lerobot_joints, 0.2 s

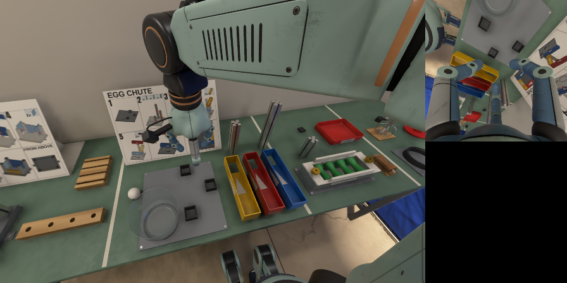R joints -33 -6 99 -6 77 32, 328 189 247, 0 0 -100, 100 3 0, 55, tips 0 -35 147, 31 18 147, -30 17 146. Torso joints 145. Base. Head -12 48. Camera 61 194 574, 65 -14 -74, -21 -98 0
{"j1.pos": -32.8, "j2.pos": -5.6, "j3.pos": 99.0, "j4.pos": -6.3, "j5.pos": 77.1, "j6.pos": 32.2, "grip.pos": 38, "thumb_x.pos": 0.0, "thumb_y.pos": -35.0, "thumb_z.pos": 146.6, "index_x.pos": 31.0, "index_y.pos": 17.7, "index_z.pos": 146.7, "middle_x.pos": -30.5, "middle_y.pos": 17.4, "middle_z.pos": 146.4, "t1.pos": 145.3, "forward.pos": 0.0, "left.pos": 0.0, "turn_left.pos": 0.0, "pan.pos": -11.9, "tilt.pos": 48.0}

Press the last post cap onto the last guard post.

{"j1.pos": -32.9, "j2.pos": -5.6, "j3.pos": 99.1, "j4.pos": -6.4, "j5.pos": 77.1, "j6.pos": 32.3, "grip.pos": 38, "thumb_x.pos": 0.0, "thumb_y.pos": -35.0, "thumb_z.pos": 146.7, "index_x.pos": 31.6, "index_y.pos": 18.3, "index_z.pos": 146.7, "middle_x.pos": -31.1, "middle_y.pos": 17.0, "middle_z.pos": 146.1, "t1.pos": 145.3, "forward.pos": 2.6, "left.pos": -22.1, "turn_left.pos": -0.1, "pan.pos": -11.7, "tilt.pos": 48.0}
